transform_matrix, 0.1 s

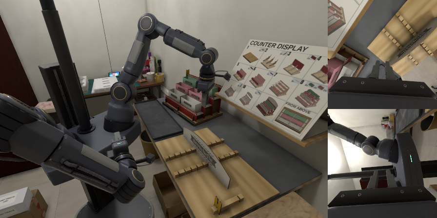R 278 2 191, -89 45 0, 0 0 -100, 22. L 409 423 215, 0 0 -100, 19 -98 0, 15. Base. Camera 759 -250 585, -60 64 -47, 75 67 -4
right matrix: 0.454 -0.002 -0.891 0.278 0.891 -0.001 0.454 0.002 -0.002 -1.000 0.001 0.191; gripper: 0.022
left matrix: 0.981 0.193 -0.001 0.409 0.193 -0.981 0.004 0.423 -0.001 -0.004 -1.000 0.215; gripper: 0.015
base: 0.000 0.000 0.000

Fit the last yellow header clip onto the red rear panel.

right matrix: 0.454 -0.003 -0.891 0.278 0.891 -0.001 0.454 0.002 -0.002 -1.000 0.002 0.190
left matrix: 0.997 0.070 0.027 0.440 0.070 -0.998 0.002 0.378 0.027 0.000 -1.000 0.199
